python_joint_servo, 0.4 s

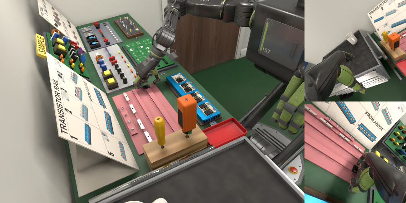R joints 90 65 -94 114 55 -67 63, 506 -285 813, 0 0 -100, 99 -11 0, 29, tips 16 16 107, 16 78 108, 6 44 74, -10 40 66, -22 39 59. L joints 102 50 -46 97 76 -115 38, 458 288 1124, 0 0 -100, -100 0 0, 96, tips 15 12 123, 21 -106 124, 4 -106 125, -13 -107 122, -28 -104 102. Torso joints 274. Base. Camera 814 425 1431, -30 -67 -68, -87 49 -10
right.servo_j([1.565, 1.127, -1.641, 1.989, 0.967, -1.166, 1.108])
right.gripper.move(0.029)
right.move_thumb(0.016, 0.016, 0.107)
right.move_index(0.016, 0.078, 0.108)
right.move_middle(0.006, 0.044, 0.074)
right.move_ring(-0.010, 0.040, 0.066)
right.move_little(-0.022, 0.039, 0.059)
left.servo_j([1.780, 0.872, -0.804, 1.700, 1.327, -2.013, 0.667])
left.gripper.move(0.096)
left.move_thumb(0.015, 0.012, 0.123)
left.move_index(0.021, -0.106, 0.124)
left.move_middle(0.004, -0.106, 0.125)
left.move_ring(-0.013, -0.107, 0.122)
left.move_little(-0.028, -0.104, 0.102)
torso.move(0.274)
base.move(0.000, 0.000, 0.000)

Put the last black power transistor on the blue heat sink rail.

right.servo_j([1.556, 1.130, -1.644, 1.988, 0.957, -1.157, 1.111])
right.gripper.move(0.024)
right.move_thumb(0.017, 0.021, 0.107)
right.move_index(0.017, 0.073, 0.108)
right.move_middle(0.007, 0.044, 0.075)
right.move_little(-0.021, 0.039, 0.059)
